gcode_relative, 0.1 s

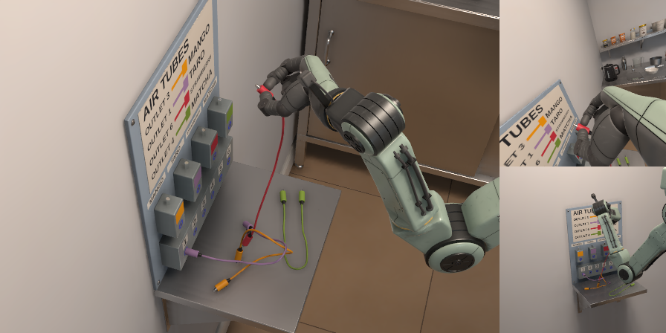R 675 41 439, 81 1 -59, 1 -100 0, 0, tips 22 42 129, 25 68 132, 8 54 76, -14 52 67. Camera 420 879 1291, 20 -61 -77, -94 -33 1

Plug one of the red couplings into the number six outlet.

G91 G1 X-3.3 Y-11.7 Z1.1 A-0.6 B0.2 C-0.4 S0.0
